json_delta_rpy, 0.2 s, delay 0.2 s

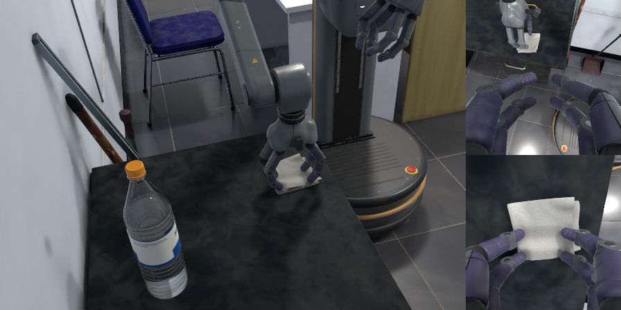R 600 -432 22, -4 0 -100, -3 100 0, 58, tips 22 -39 176, 22 38 176, -22 39 176, -22 -40 176. L 446 -173 240, 12 -57 -81, -98 -20 0, 23, tips 22 21 176, 22 -21 176, -22 -21 176, -22 21 176. Camera 1479 -692 817, -78 11 -62, 21 97 -10

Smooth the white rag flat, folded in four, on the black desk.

{"right": {"position": {"x": 0.5, "y": -0.1, "z": 7.7}}}
